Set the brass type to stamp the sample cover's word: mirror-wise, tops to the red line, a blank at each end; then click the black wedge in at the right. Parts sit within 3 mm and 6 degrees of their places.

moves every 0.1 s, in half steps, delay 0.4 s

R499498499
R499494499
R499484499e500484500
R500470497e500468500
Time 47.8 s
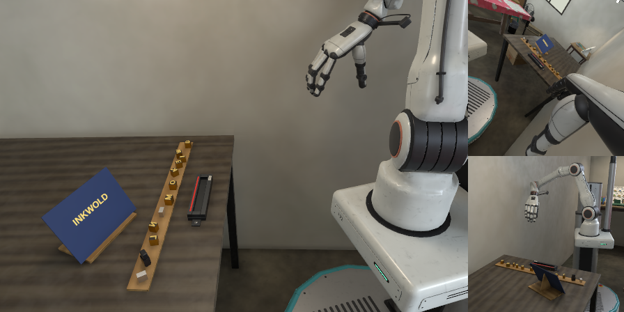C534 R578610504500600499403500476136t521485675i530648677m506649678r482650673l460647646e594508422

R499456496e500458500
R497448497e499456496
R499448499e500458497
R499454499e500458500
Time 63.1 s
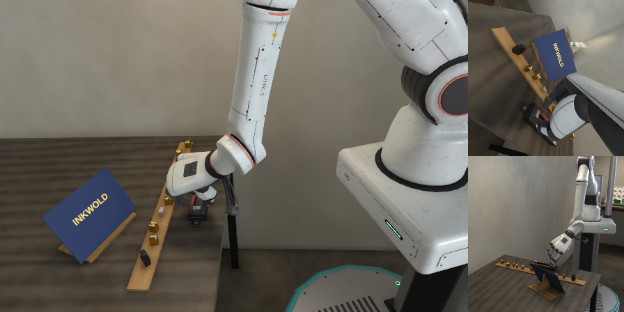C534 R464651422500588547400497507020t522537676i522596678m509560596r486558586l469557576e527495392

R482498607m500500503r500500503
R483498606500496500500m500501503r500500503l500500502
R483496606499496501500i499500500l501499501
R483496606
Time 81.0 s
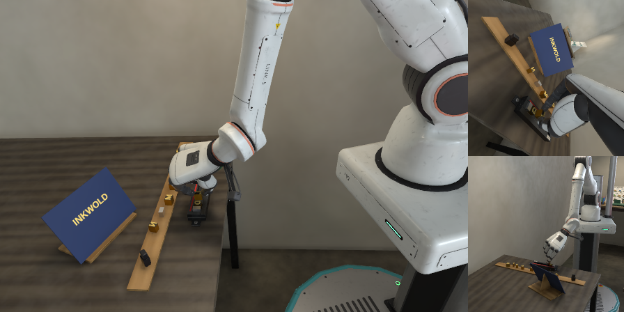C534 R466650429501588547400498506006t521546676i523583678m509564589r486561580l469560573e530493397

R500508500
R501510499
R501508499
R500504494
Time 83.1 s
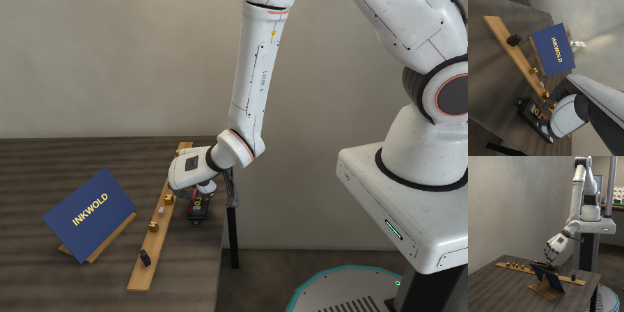C534 R464651428501588547400497507015t521540676i522590678m509563590r486561580l469559573e528494396

R454502551501500501500m499500503
R471506530m499500503
R485508516m500501503r500500503l501500502
Rm500501502l501500502
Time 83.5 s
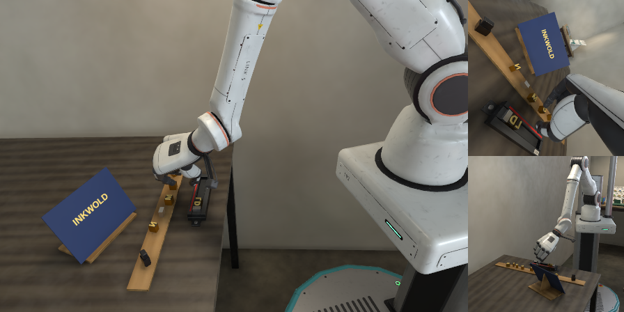C534 R452649441501588547400498506022t521536676i521597678m509561601r486558589l470556580e527497403

R500500500i500500499r500499502l501500502
hold
hold
hold
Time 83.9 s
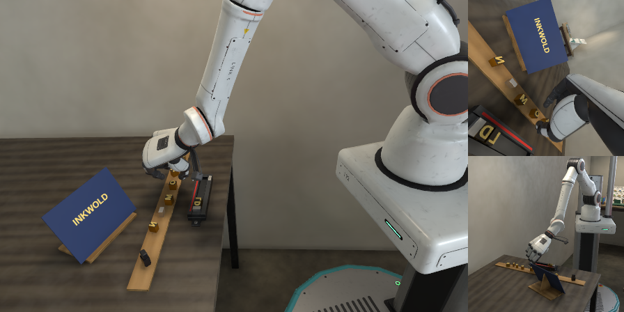C534 R444651449501588548400498506022t521536676i521597679m509561604r486558592l469556582e524501408

hold
hold
hold
hold
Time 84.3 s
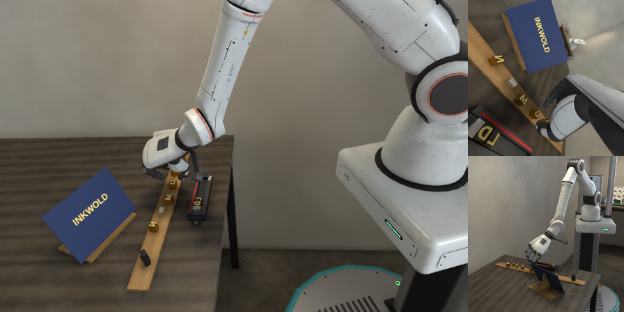C534 R444651449501588548400497506022t521536676i522597678m509562605r486557594l470556584e524501408

R501498499
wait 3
R501510499t500504500i499497500
R501524499
R501526499
R501520499t500503500i500496500
R503510500t500503500
Ri500496500
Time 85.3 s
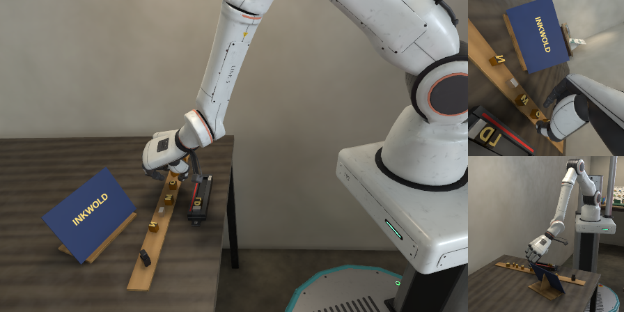C534 R444653449501588548400497506020t521538676i521596678m509562605r486557594l470556584e523502408

Rt500503500i500496500
Rt500503500i500496500
Rt500503500i501496500m499500500
R501498499t500503500i501496500
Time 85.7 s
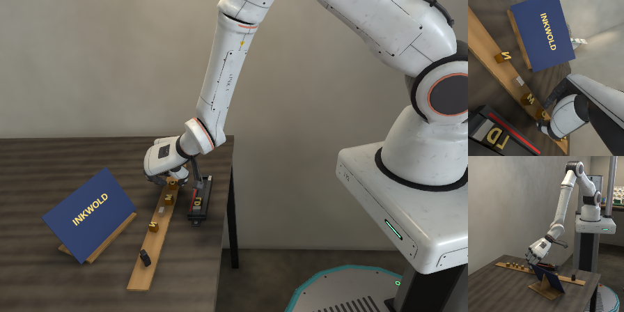C534 R444657449501588548400497506014t521542676i521592678m509561605r486557594l470556584e520505408

Rt500503500i501496500
R501496499t500503500i501496500
R503484500t500499500i500498500
R506468497t500504499i500495499m500500499r500500499
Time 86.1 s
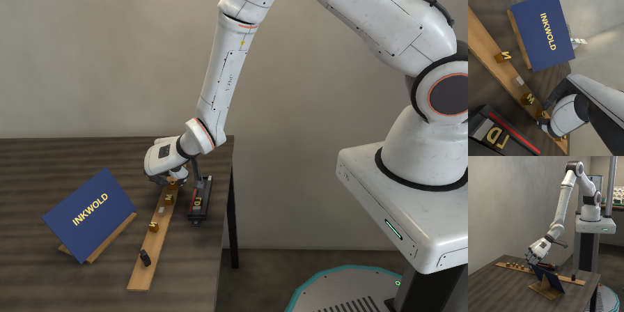C534 R444657449501588548400497506009t521545676i522588678m508561605r486557594l470556584e520505409

R525450482t501510497i500490497m501500496r500500496l500500497
R547446465t501516496i501486495m501500495l501500496
R567462449m501500495r500500496l501501496
R577486442t499493503i499506503m500500504r500500503l500499503
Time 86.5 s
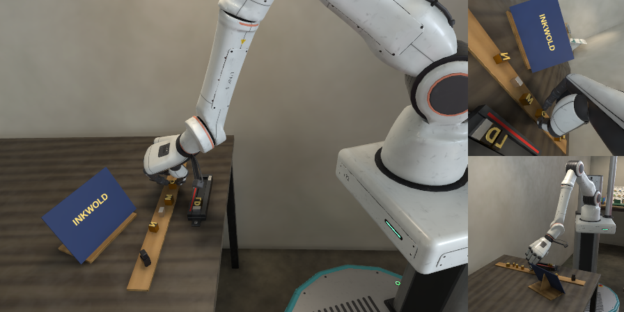C534 R444655449500588548400497506007t521545677i523586678m508561605r486557594l470556584e521505408

R552500462t499495503i499506503l500499504
Rt499497503i499504503
Rt500504501i500497501
Rt500506500i500496500
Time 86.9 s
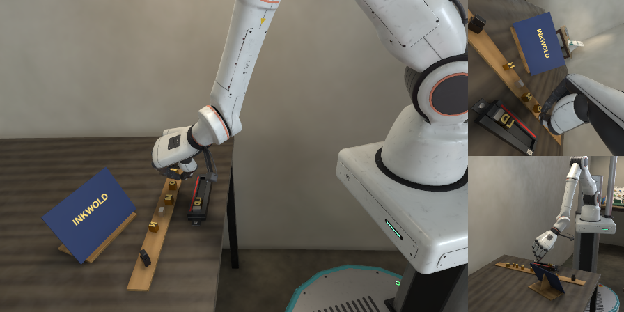C534 R457645439499588548400496506000t522556674i524576676m509561601r486557590l470556581e531493402

Rt500507500i501494500
R499498501t500502500i500497500
R490498510t500494500i500505500
R477500519t500483500i499515500
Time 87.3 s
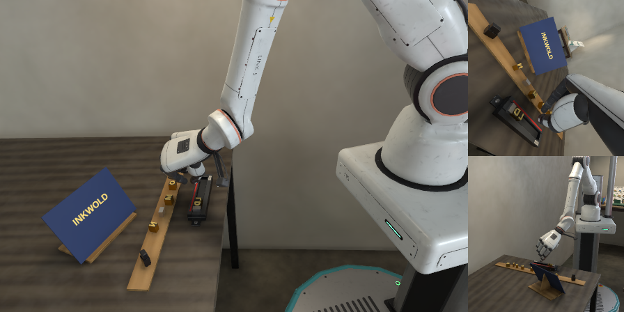C534 R459646437500588548400497506000t521554677i523579679m509561605r486557594l470555584e531492401

R456502532500502500500t500480499i498520500
R443504542500504500500i498518500
R446512542i499508499
R459518532500502500500
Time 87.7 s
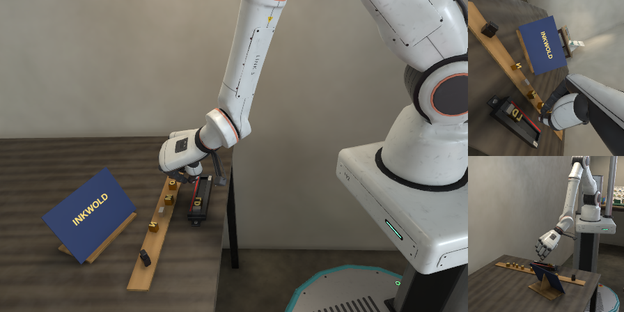C534 R457646439501588548400497506000t521554677i523578679m509562605r486557594l470555584e531493401

R478520518499502501500
R494514505
R500506500i500501500
R501500499501500501500
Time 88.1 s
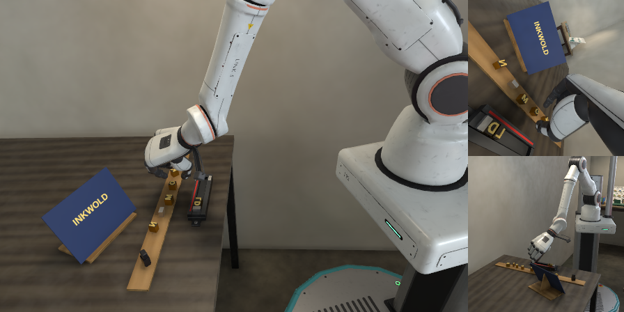C534 R446648447503588548400498508021t521536676i522597678m509562606r486557594l470555584e526498405

hold
hold
hold
hold
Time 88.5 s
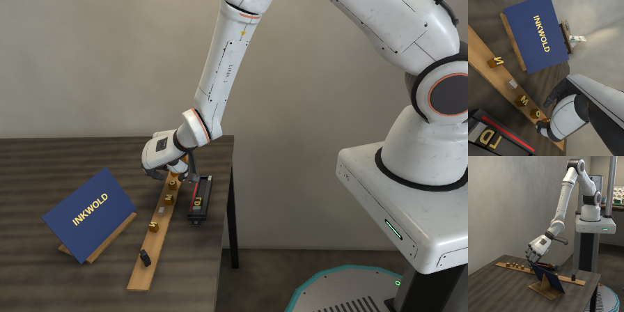C534 R444651449503588547400498509022t521536676i522597678m509562606r486557594l470555584e523502407

hold
R500508500501498501500t500504500i499497500
R500520500t500505500i499496500
R501524501i500495500
R501518501t500504500i500495500
Rt500503500i500495500
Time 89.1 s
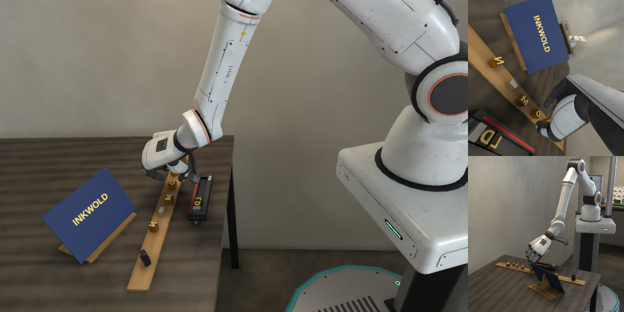C534 R444652449502588548400498509022t521536676i522597678m509562606r486557594l470555584e523502407

Rt500503500i500495500
Rt500503500i501494500
R501498499t500503500i501494500
Rt500504500i501494500
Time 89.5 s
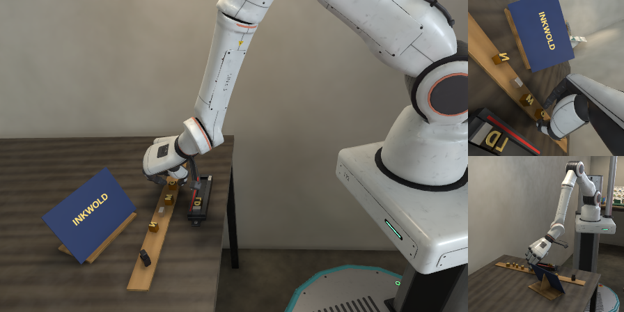C534 R444656449502588548400498509014t521541676i522592678m509561605r486557594l470555584e520505408

Rt500504500i500497500
Rt500502500i500496499
R503496500t501507498i501491497m500500497r499501497l500501498
R503484500t501513496i502486495m500499495r500500496l501500496
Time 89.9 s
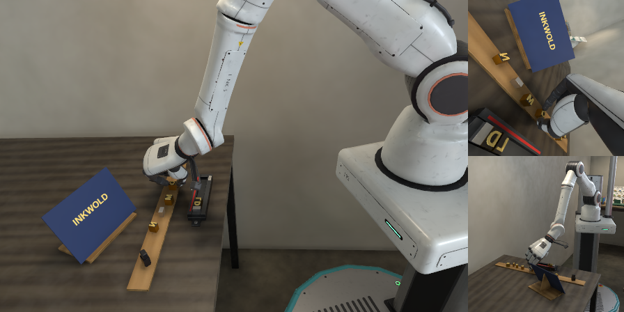C534 R444656449502588548400497508007t522545676i522585679m509562605r486557594l470555584e520505408

R506470497t501515495i502486495r500500496l501501496
R525452482500498500500t501516495i502485495m500500495r500500496l501501496
R547444465m500500495r500500496l501501496
R568460450t501515496r500500496
R580488442500498500500m500500496r500501496l500501497
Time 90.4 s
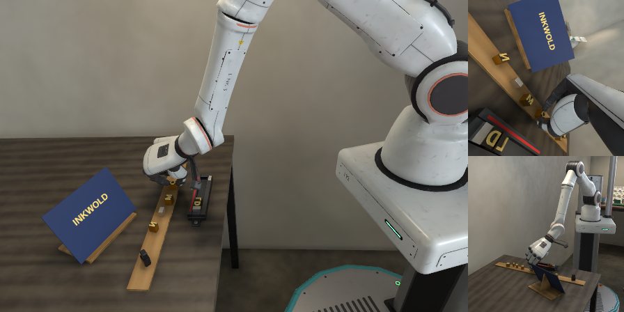C534 R444655449502588548400497508005t522546677i522583678m509562603r486557591l470556582e521505408

R576506446m500500496r500501496l500501497
R561514457
R538522473m500500496r499501497l500501497
R516522488
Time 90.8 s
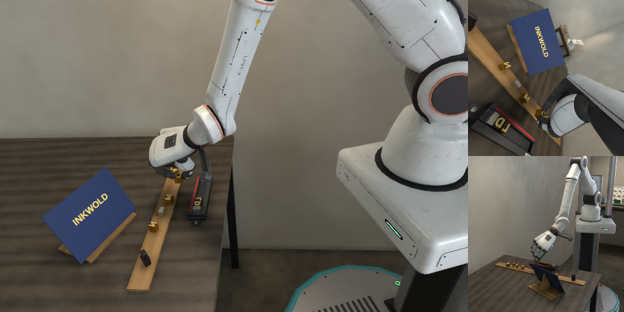C534 R453646442501588548400497507005t521546676i522583678m509561597r486557586l471557577e529494403

Rm500501497r499502498
R503502500
Rm500502498r500502498l500501499
hold
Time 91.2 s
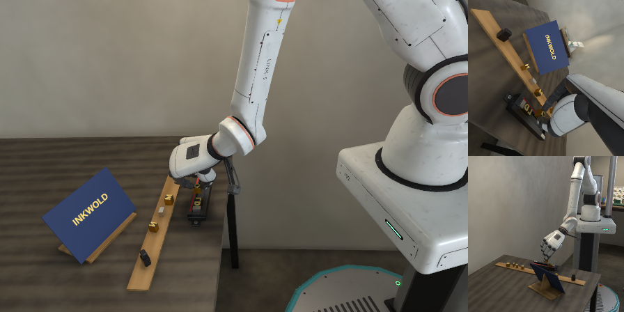C534 R465648433499588548400496506005t521546676i522583678m509562593r486558582l470558574e531492399

hold
hold
hold
R500502500
R499506499
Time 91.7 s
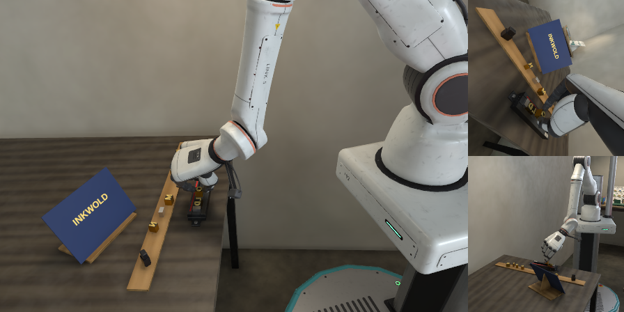C534 R466650432500588548400497506006t521546676i522583678m509564589r486560579l469560572e530493399

R499508499
R501510499
R501510499
R501510499
R502508496
R502504493
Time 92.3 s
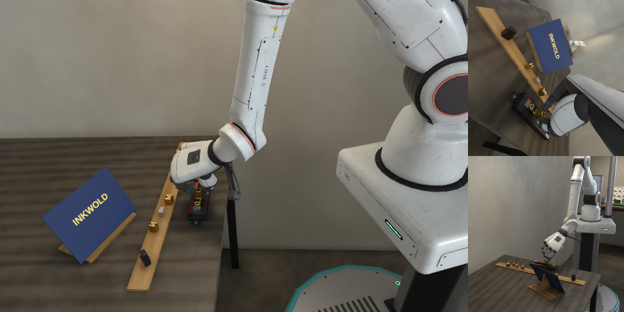C534 R465651432500588548400497507006t521546676i522583678m509564589r486560579l469560572e528494399

R500500492
hold
hold
hold
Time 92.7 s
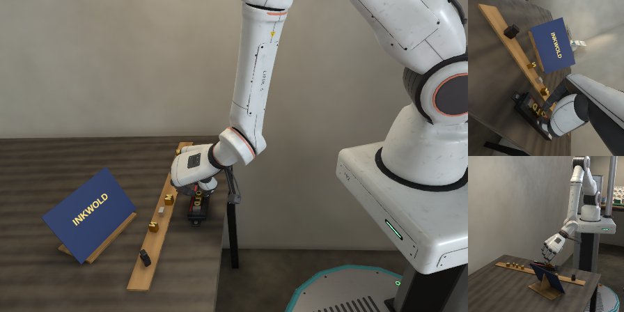C534 R466654432500588548400497507006t521546676i522583678m509564589r486560579l469560572e526496399

R501500499t501509498i501492498
Rt500501500i500499500
Rt500499500i500501500
R501498499t500498500i500501500
Rt500498500i500502500
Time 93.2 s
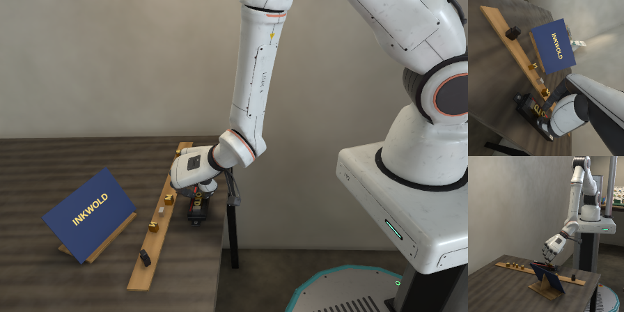C534 R465654431500588548400497507006t521546676i522583678m509564589r486560579l469560572e526496399

Rt500498500i499502500
R500486503t500493500i499510500m500501504r500497504l500499502
R497474511t500491500i499511500m500498509r500497509l501497508
R489472541500498500500t501494500m500499506r500498507l501498505
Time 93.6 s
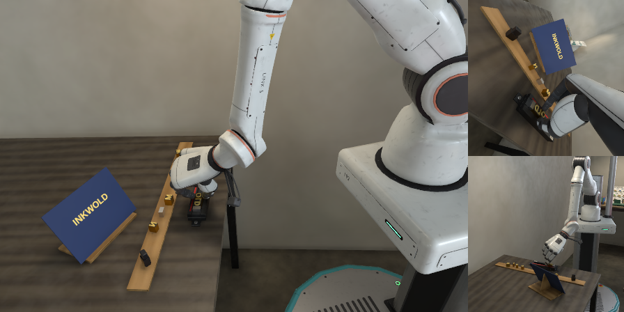C534 R465654431500588548400497506009t521544677i522585678m509564589r486560579l469560572e526497398

R479478569501494499500m499498509l501498508
R470486591501488499500m499499507r500500503l501499506
R468494598500484500500m499499507
R467498602501482501500r500500503l500500502
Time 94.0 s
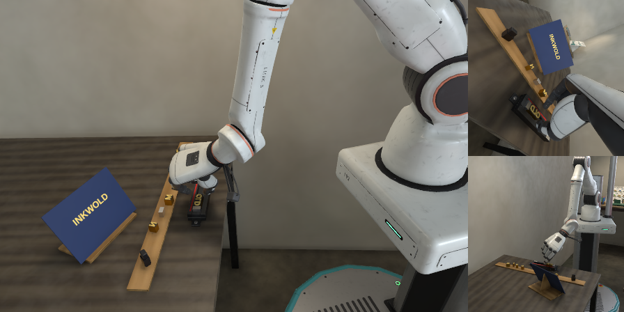C534 R464651432500588548400497506021t521537677i521594678m510563596r486557586l469557577e528495399

R468498601501482501500m500501502r500500503l500499501
R468498601500482503500m500501502r500500503
R468498598500482503500r500500503
R470498594501482501500m500500501
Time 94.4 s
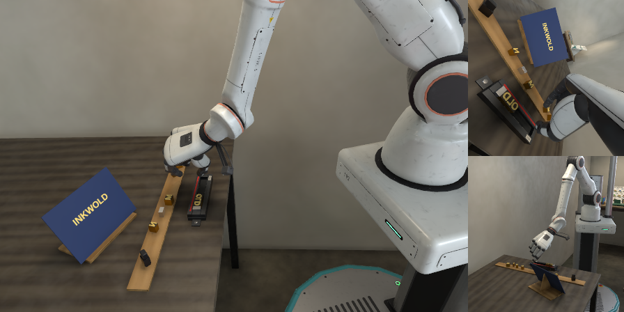C534 R457649452497587549400498496022t522536677i521597679m509561603r486557590l470556583e531495410

R471498590503484503500
R476502580500488503500
R482506563500492503500
R487508542
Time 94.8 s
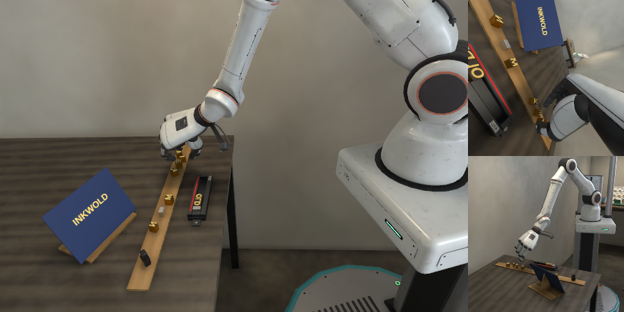C534 R449649474490587549402498482023t522536677i521597679m509562605r486557593l469555584e532501424

R494508520500498503500
R497502506
R500500500
hold
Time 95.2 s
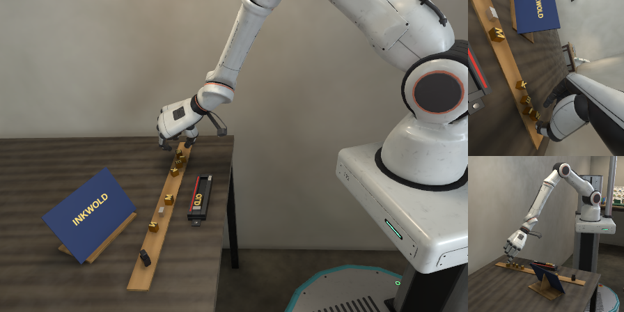C534 R444650490486586548403498474023t522536677i521597679m509562605r486557594l469555584e532508434

hold
hold
hold
hold
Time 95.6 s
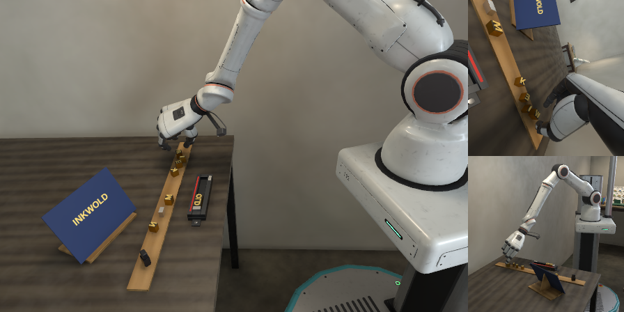C534 R443651492485586548404497474023t522536677i521597679m509562605r486557594l469555584e531510436

R501510499t500505500i500493499
R501520499
R503524497t500505500i500493500
R503518497t499504500i500495500
R501508499t499504500i500495500
Rt500504500i501494500
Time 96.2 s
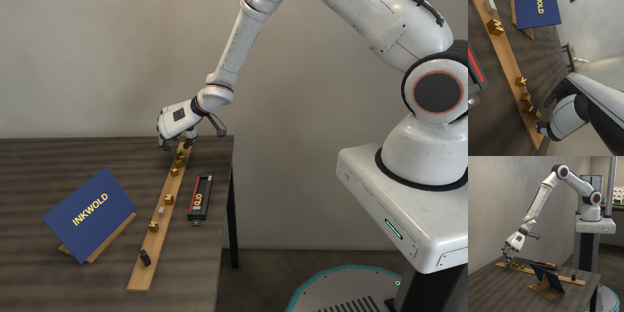C534 R443653492485586548403497474019t522538677i522594678m509562605r486557594l469555584e531511436

Rt500504500i500495500
Rt500504500i500495500
Rt500502499i500497499
Rt501507498i502492497m500500497r500500498l501501498
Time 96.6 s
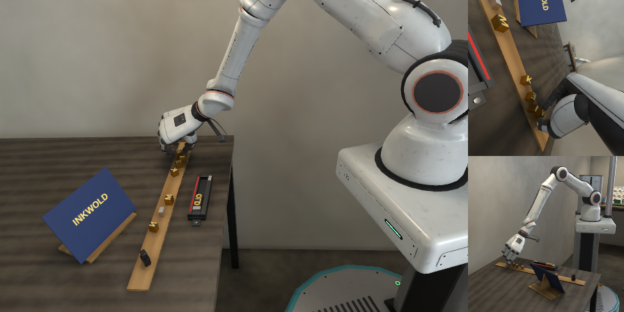C534 R443657492485586548404497474010t521543677i522587678m509562605r486557594l469555584e530514437

Rt501513496i502487495m500499495r500500496l501501496
R501496499t501515496i502486496r500500496
R501484499i502487496m500500495r500500496l501501496
R503468494m500500495r500500496l501501496
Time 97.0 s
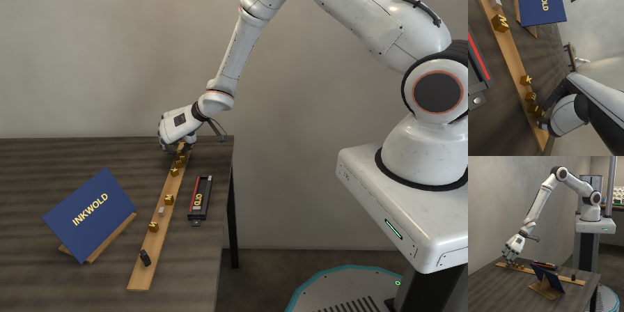C534 R443656492484586548404497474007t521545677i522584678m509562605r486557594l469555584e530514437

R512452475501504501500t502515496r500500496
R522444450500506500500m500500496r500501496l500501497
R529458429501510499500m500500496r499501496l500501497
R533478415501514499500
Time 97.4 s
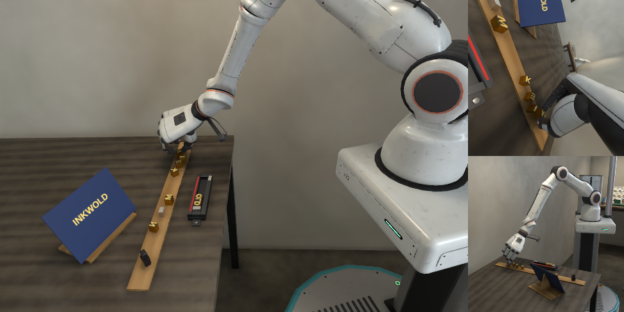C534 R443655492484586548404497474005t521546676i523582678m509562599r486557589l470556579e530513437

R536496409499516499500m500500496r499501496l500501497
R537498411499518499500
R539500404500520497500m500501497r500502498l500501498
R540500400501520499500
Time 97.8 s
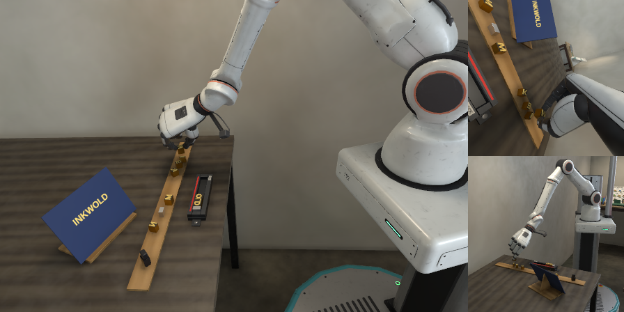C534 R448645480487586549402497480005t521546676i523583678m509562594r486558583l470558575e534502429

R542502398501520499500m500502498r500502499
R540504405500518497500
R537510419500514497500
R529516437500508497500
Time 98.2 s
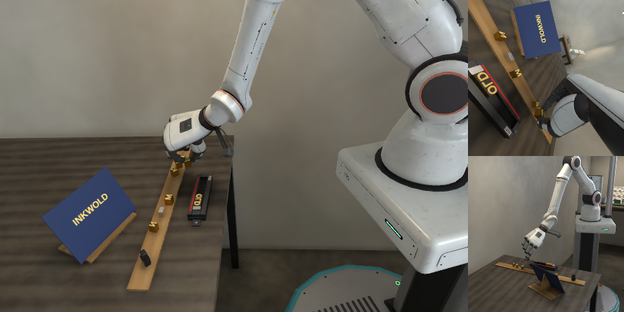C534 R457645457494586550400496495005t521546676i523583678m509563590r486559580l469559573e533494414

R518520461500504497500
R508518482
R503510494
R501502499
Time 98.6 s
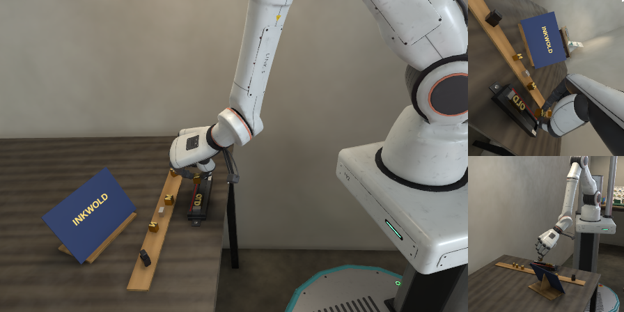C534 R465647441500586551400497505006t521546676i523583678m509564589r486560580l469559572e532492404

hold
hold
R501498499
hold
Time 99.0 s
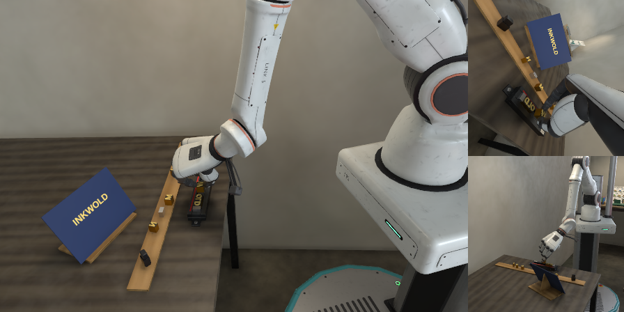C534 R466650438501586551400498506006t521546676i523583678m509564589r486560580l469559572e529494401

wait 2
R500500500
R499504499501500501500
R500508497
R500510497501502501500
R499510499
R500510497
R501508499
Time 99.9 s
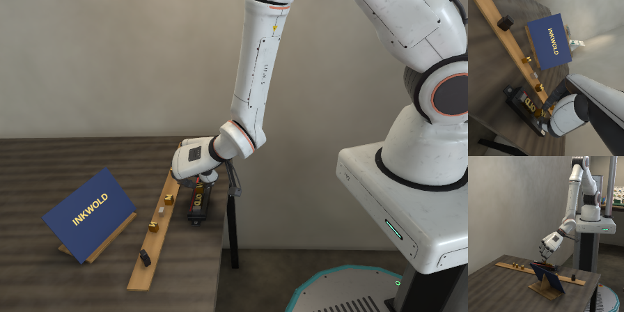C534 R466651437501586551400497506006t521546676i523583678m509564589r486560580l469559572e529495401

R500504497
R500500494
hold
hold
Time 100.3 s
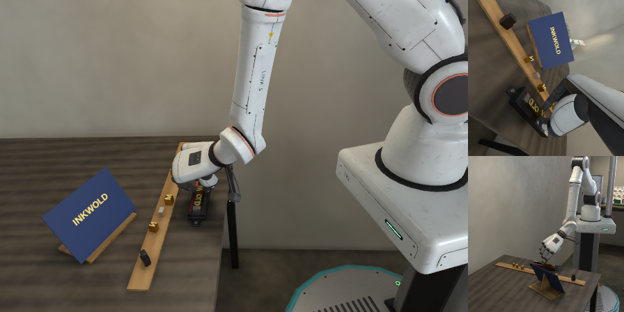C534 R466653437501586552400497507006t521546676i523583678m509564589r486560580l469559572e526497401

Rt502514496i501488496
R501500499t501507498i501494498
Rt500499500i501500500
R501498499i500501500
